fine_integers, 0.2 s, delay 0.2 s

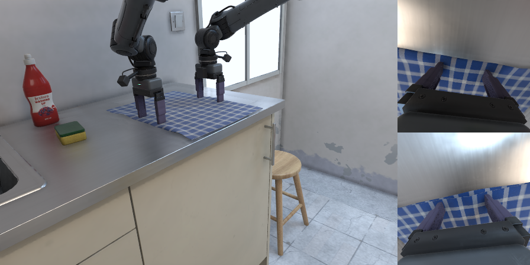R 436 -144 925, 1 0 -100, -100 5 -1, 94. L 447 129 924, 0 0 -100, 100 -4 0, 93. Base. Camera -249 630 1203, 65 -66 -38, -73 -68 -7
43611,-14368,92462,-21632,22717,-40,9400,44660,12892,92408,-22679,-21718,12,9271,0,0,0

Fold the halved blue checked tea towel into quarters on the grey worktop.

43621,-14288,91938,-21653,22719,-27,9400,44622,12854,91886,-22665,-21723,22,9283,9,4,-2
